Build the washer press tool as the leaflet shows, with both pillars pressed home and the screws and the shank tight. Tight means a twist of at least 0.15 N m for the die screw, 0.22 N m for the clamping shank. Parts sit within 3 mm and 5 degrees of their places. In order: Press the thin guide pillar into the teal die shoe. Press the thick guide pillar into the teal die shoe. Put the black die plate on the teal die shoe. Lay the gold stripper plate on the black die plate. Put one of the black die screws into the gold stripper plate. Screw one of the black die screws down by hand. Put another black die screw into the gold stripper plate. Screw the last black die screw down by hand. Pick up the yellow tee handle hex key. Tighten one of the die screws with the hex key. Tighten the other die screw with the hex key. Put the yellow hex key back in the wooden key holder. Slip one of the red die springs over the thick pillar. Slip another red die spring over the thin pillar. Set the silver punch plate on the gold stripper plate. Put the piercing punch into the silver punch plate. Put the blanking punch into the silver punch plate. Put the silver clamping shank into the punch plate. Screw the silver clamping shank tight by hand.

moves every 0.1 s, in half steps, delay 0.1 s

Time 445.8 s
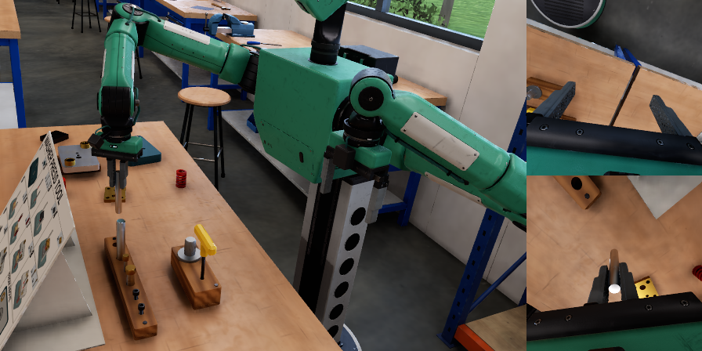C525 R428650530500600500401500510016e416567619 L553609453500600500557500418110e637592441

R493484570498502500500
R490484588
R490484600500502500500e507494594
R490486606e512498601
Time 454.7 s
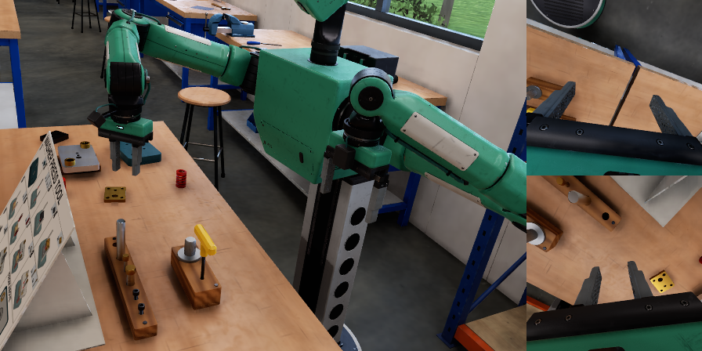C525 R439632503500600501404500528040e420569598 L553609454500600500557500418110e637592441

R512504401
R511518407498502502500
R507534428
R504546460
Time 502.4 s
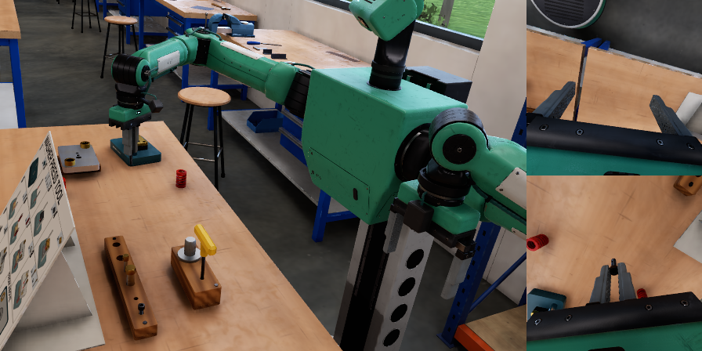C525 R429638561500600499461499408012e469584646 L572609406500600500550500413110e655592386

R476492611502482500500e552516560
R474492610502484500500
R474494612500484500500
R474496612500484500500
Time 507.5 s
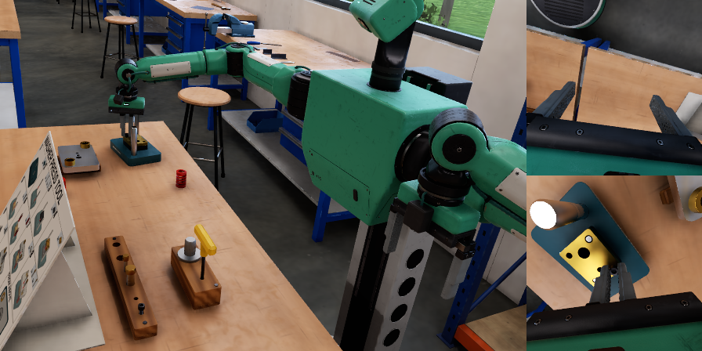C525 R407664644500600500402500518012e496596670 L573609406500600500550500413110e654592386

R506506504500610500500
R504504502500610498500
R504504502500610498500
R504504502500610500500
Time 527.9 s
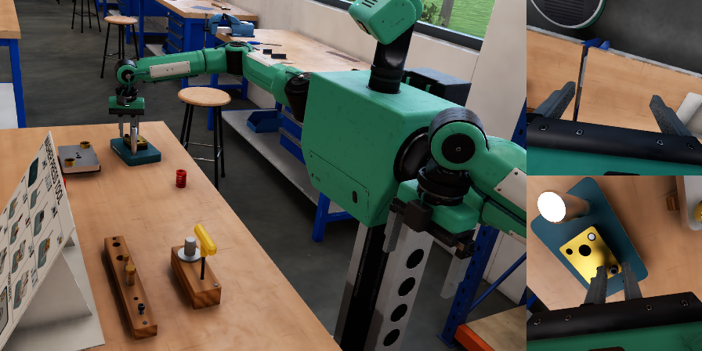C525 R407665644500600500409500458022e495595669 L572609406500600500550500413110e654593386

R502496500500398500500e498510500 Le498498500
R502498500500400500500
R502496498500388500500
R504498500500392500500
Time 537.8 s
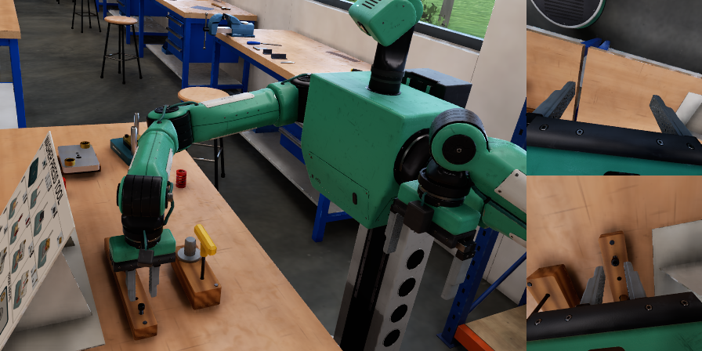C525 R462662441500600501409500458029e459611534 L572609406500600500550500413110e654593386

hold
hold
R502498504
hold
R502504502 Le504488502
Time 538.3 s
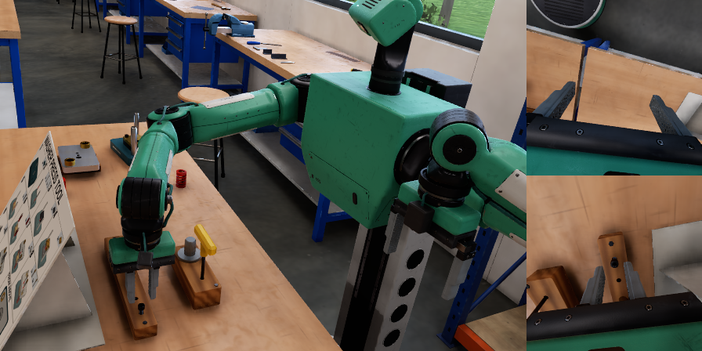C525 R462662441500600500409500458029e459611534 L573609405500600500550500413110e654594386

R502516502
R500524502
R498526502
R498514500
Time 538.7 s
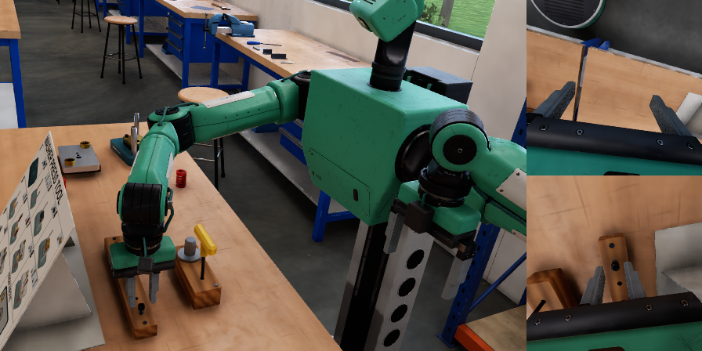C525 R462667441500600500409500458029e460613534 L573609405500600500550500413110e655592386

R500506502
hold
hold
R502496502500500500471
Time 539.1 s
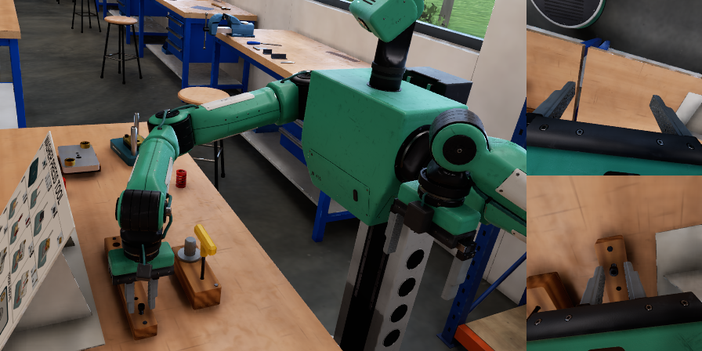C525 R461668441500600500409500458029e460613534 L573609405500600500550500413110e655592386

hold
hold
hold
R500488504
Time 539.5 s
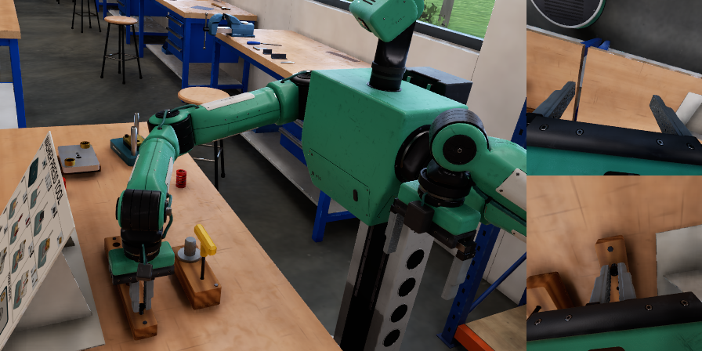C525 R461668441500600501409500458012e460613534 L573609405500600500550500413110e655592386

R500470504
R500460504
R502462504
R502472504
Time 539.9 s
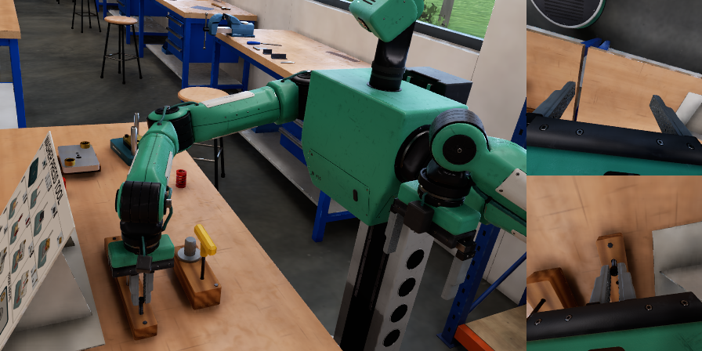C525 R461661441500600500409500459012e459609534 L573609405500600500550500413110e655592386

hold
R500496502
hold
hold
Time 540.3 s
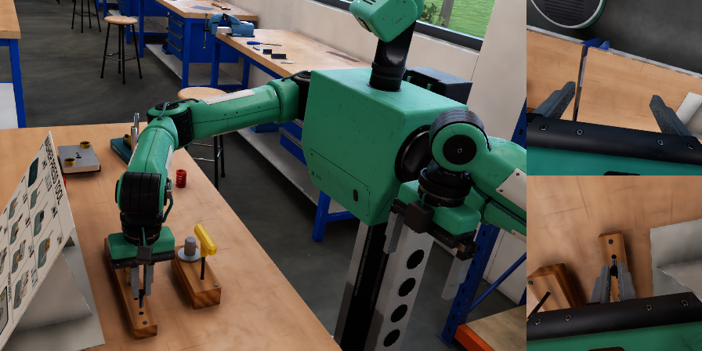C525 R461660441500600501409500458012e459609534 L573609405500600500550500413110e655592386

hold
hold
R502498506
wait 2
R500498504
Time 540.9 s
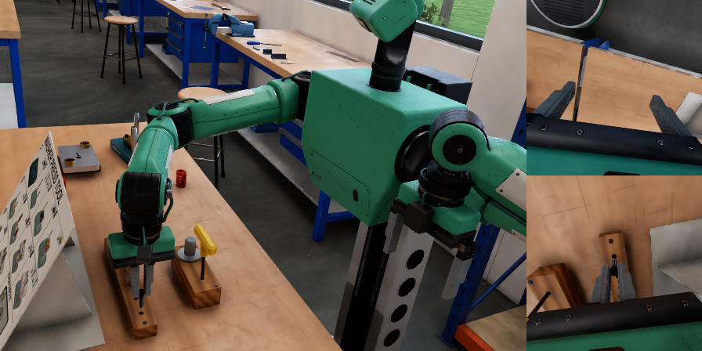C525 R461660441500600501409500458012e459609534 L573609405500600500550500413110e655592386

hold
R500496504
R500486506
R499474514498498500500
R495464536498494500500
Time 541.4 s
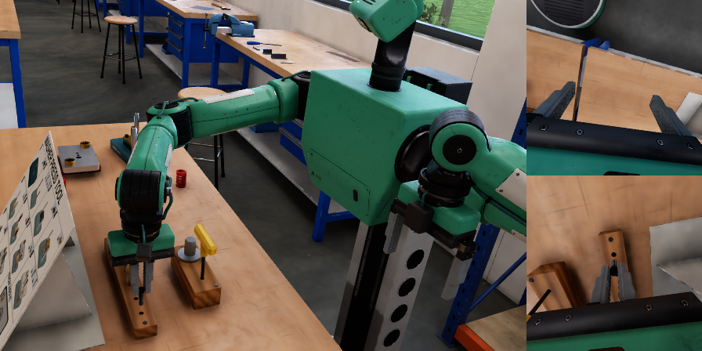C525 R461657442500600500409500458012e458608536 L573609405500600500550500413110e655592386

R492462560500488500500
R488466585500484500500
R487472603502482500500
R482484611502480498500
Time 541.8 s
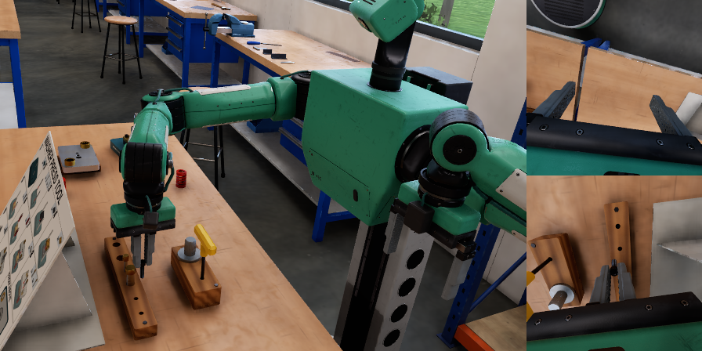C525 R458650462499600500416499446012e451605552 L573609406500600500550500413110e655592386

R478494613500478498500
R478496617500478498500
R480494619502478500500
R480492619502478500500
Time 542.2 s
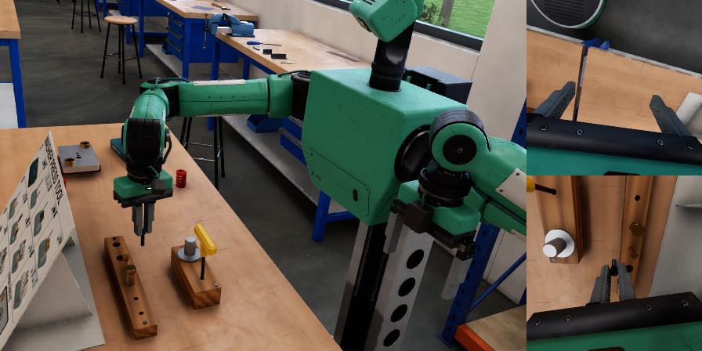C525 R453649484499600499424499435012e446605577 L573609405500600500550500413110e655592386

R476492617502478498500
R474494616502480498500
R472496618500478500500
R474498616500478500500
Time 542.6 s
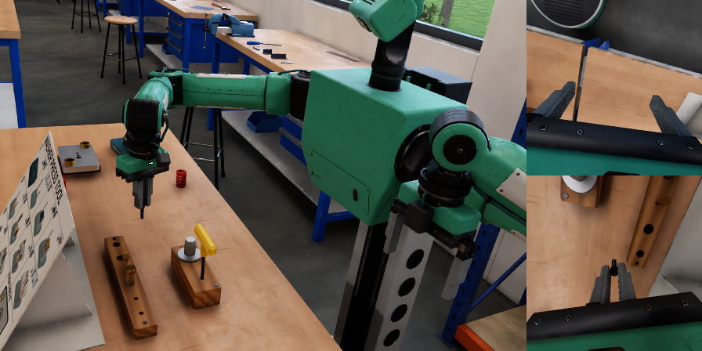C525 R447648512499600499438499422012e448604602 L573609405500600500550500413110e655592386

R476498619502478498500
R480496617502480498500
R482494617500480500500
R482494615500478500500
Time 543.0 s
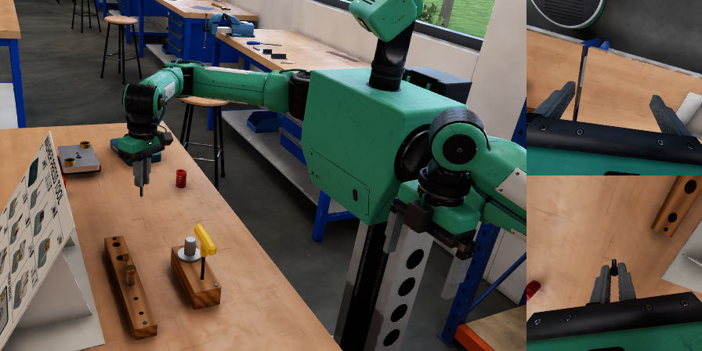C525 R442647538500600499452499413012e456603627 L572609406500600500550500413110e655592386

R482494615502478500500
R482494619502478500500
R481492621500480500500
R481488621500480500500
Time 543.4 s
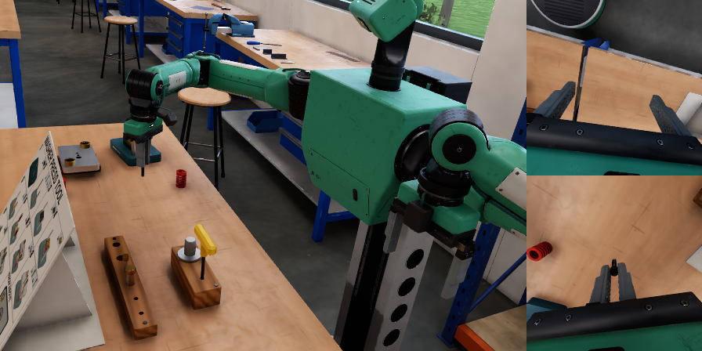C525 R438646561500600500465500406012e470600648 L572609406500600500550500413110e655592386

R482486617500478500500
R480490615502478500500
R478496615502478500500
R476496617500478500500
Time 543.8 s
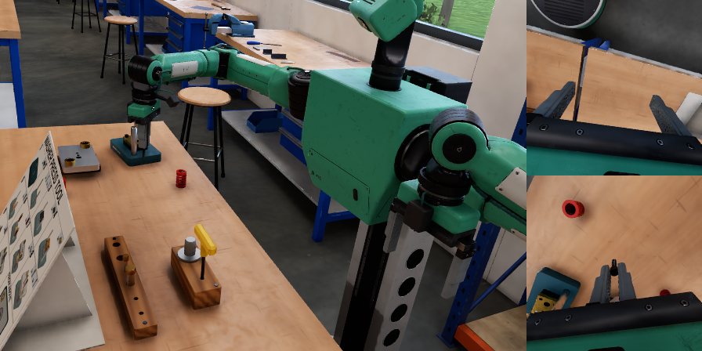C525 R432644590500600500483500401012e486596663 L572609406500600500550500413110e655592386

R478492617500480500500
R480492617502480500500
R480496613502478500500
R480502609500478502500e546494525
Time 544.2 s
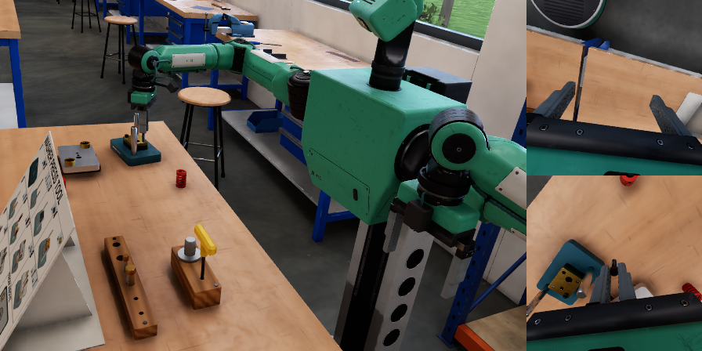C525 R427644615500600500499500400012e499592671 L572609406500600500550500413110e655592386

R481508605500480502500
R485512599502482500500
R488516589502484500500
R489526565502488500500
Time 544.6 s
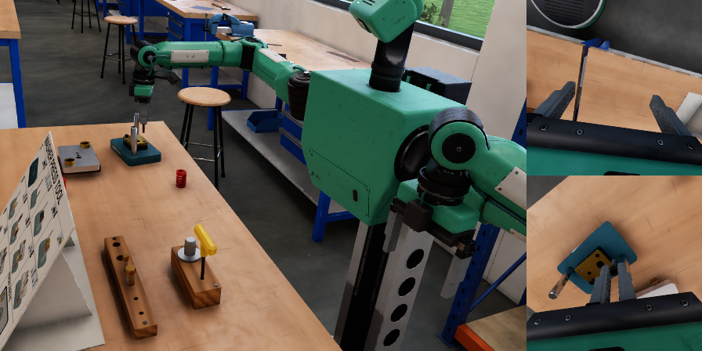C525 R423647634500600500511500401012e507591675 L572609406500600500550500413110e654592386

R491536539500492500500
R495534516
R500522502
R502508498
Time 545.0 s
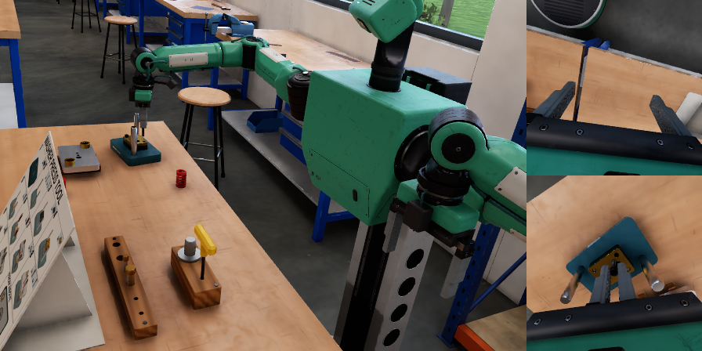C525 R422654639501600500515499401012e507590675 L572609406500600500550500413110e654592386

hold
R504498500
hold
hold
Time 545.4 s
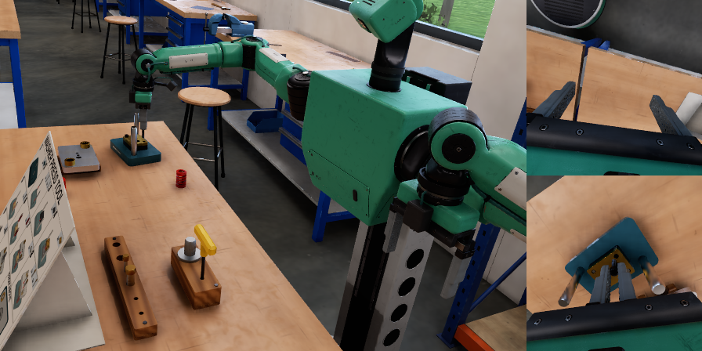C525 R422654639500600500515500401012e507590675 L572609406500600500550500413110e654593386

hold
R502498496
hold
hold
hold
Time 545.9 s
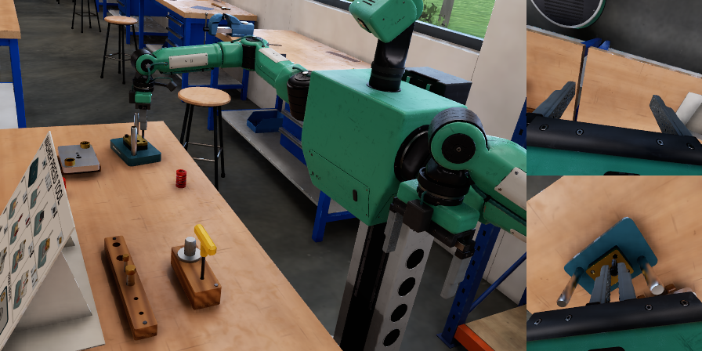C525 R422654639500600500515500401012e507590675 L572609406500600500550500413110e654593386

R504504498
R506510496
R506514498
R504516498
R504516498500500502500
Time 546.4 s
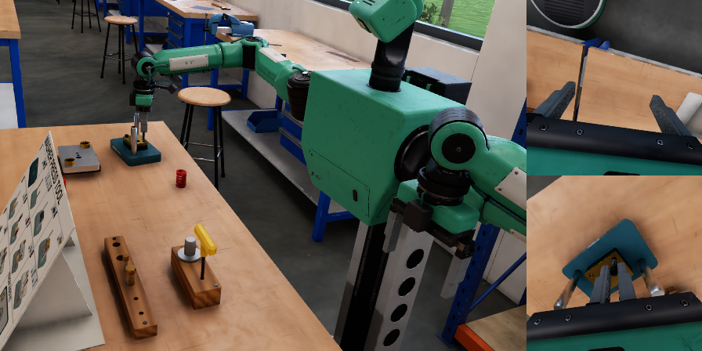C525 R423657638500600500515500401012e507590675 L572609406500600500550500413110e654593386

R502518500
R502524500
R502528500
R502524500
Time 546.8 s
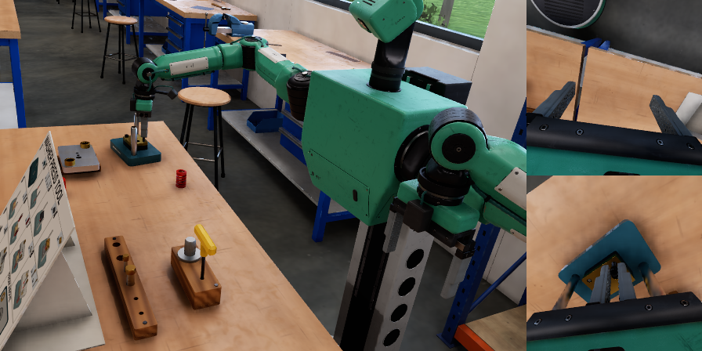C525 R423662638500600500515500401012e507590675 L572609406500600500550500413110e654593386

R502516500
R502514498
hold
hold
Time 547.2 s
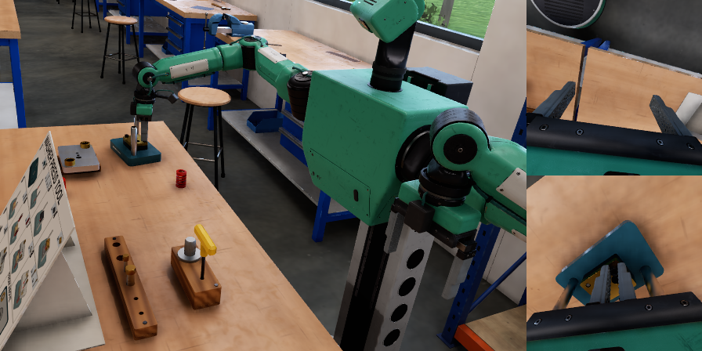C525 R423664638499600500515500401012e506590675 L573609406500600500550500413110e654592386

R502514498500544498500e496510500
R502512498500590498500
R502512498498608500500
R502512498498608500500
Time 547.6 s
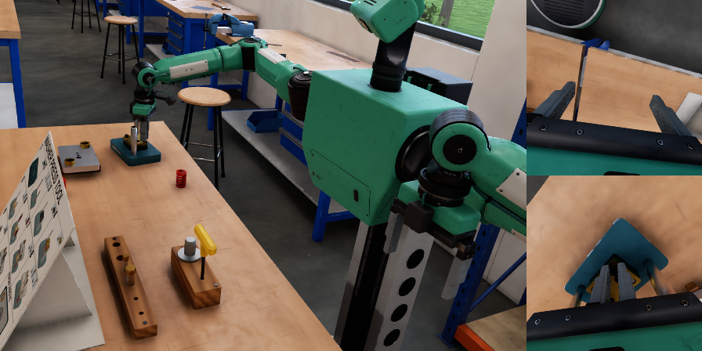C525 R423664638500600501472501404012e506591675 L573609406500600500550500413110e654592386

R502510498498608500500
R502510498498608500500
R502510498498608500500e496506500
R502510498498608498500e498508500
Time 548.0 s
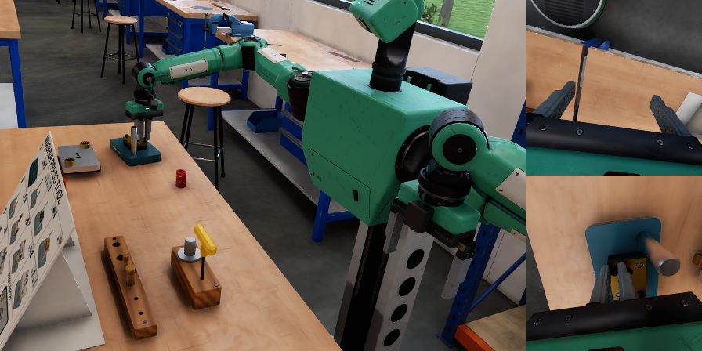C525 R423664638499600501407500464012e506591675 L573609406500600500550500413110e654592386

R504510498498610500500
R504510498498610500500
R504510498498608498500
R504510498498608498500
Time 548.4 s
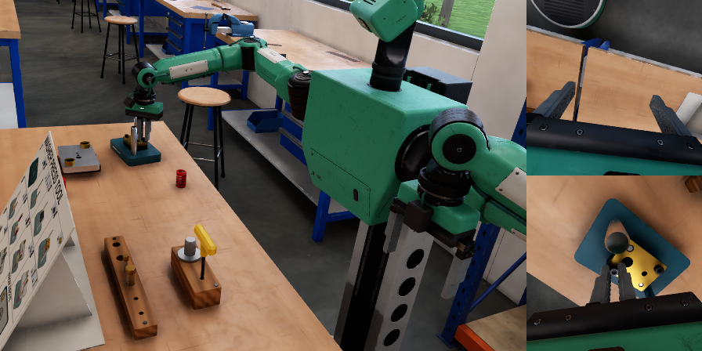C525 R422664638500600500407500536012e506591675 L573609406500600500550500413110e654592386

R504510498500608498500
R504510498500608498500e498506500
R504510498498608500500
R504510496498608500500
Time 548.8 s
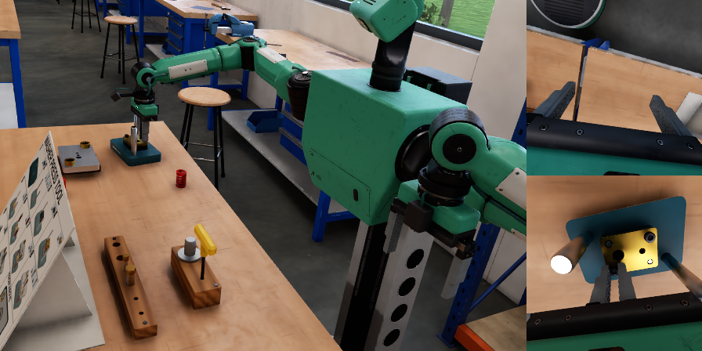C525 R422664638500600500472500596012e506591675 L573609406500600500550500413110e654593386

R506510496498608498500
R506508496498608498500
R506508496498608498500
R506510496498608498500e496506500
